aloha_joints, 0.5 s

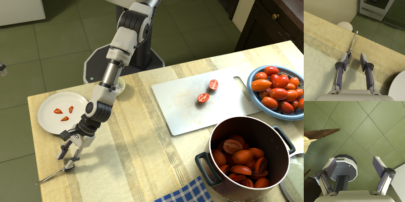R joints 116 0 68 0 -48 0, 679 -249 26, 0 0 -100, 0 -100 0, 96. L joints 99 4 41 52 -21 -67, 881 244 28, 69 -24 -68, -33 -94 0, 35. Torso joints 543. Camera 1168 637 1001, -55 -20 -81, -43 90 7
[1.722, 0.076, 0.708, 0.916, -0.367, -1.176, 0.37, 2.028, 0.001, 1.184, 0.000, -0.841, 0.000, 1.00, 0.543]

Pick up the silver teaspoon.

[1.790, 0.119, 0.866, 1.053, -0.395, -1.416, 0.37, 2.028, 0.001, 1.184, -0.001, -0.841, 0.000, 1.00, 0.543]
